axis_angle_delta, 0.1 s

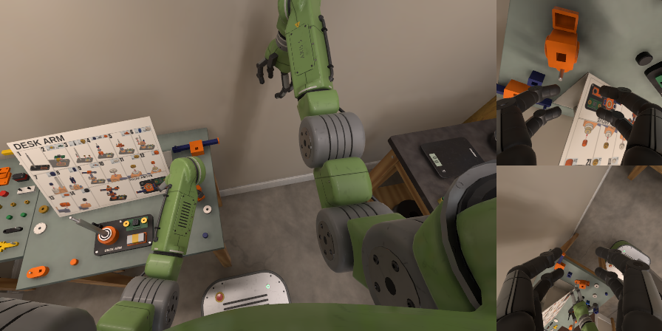R 654 -202 337, 14 9 -99, -84 -52 -16, 49, tips 19 -33 146, 18 32 147, -18 33 147, -18 -34 147. L 520 167 76, 38 32 -87, -64 77 0, 52, tips 18 34 133, 18 -34 133, -18 -34 133, -18 34 133. Base. Camera 99 -13 860, 48 -9 -87, -19 -98 0

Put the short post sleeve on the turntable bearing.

right position: 0.0 0.0 0.0; gripper: 5.0; index: 0.0 0.1 0.0; middle: 0.0 0.0 -0.1; ring: 0.0 0.0 0.0
left position: 2.3 -2.5 0.0; rotation: 0.04 -0.22 -0.97 11.8; gripper: 5.3; thumb: 0.0 0.0 0.0; index: 0.0 0.0 0.0; middle: 0.0 0.0 0.0; ring: 0.0 0.0 0.0
base: 0.0 0.0 0.0
